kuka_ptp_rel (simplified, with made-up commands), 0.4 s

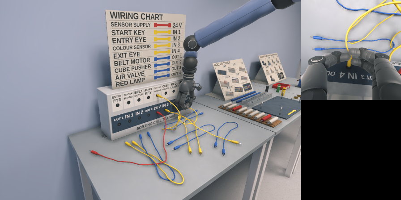R joints 82 61 -112 89 -59 -5 40, 726 -554 76, 4 -1 -100, 20 98 0, 0, tips 0 -12 159, 15 3 159, -15 11 161. Torso joints 847. Base. Camera 294 329 493, 58 -74 -36, -79 -61 -1

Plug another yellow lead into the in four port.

PTP_REL {A1 0.03, A2 -0.21, A3 0.04, A4 -0.27, A5 -0.12, A6 -0.20, A7 -0.08}
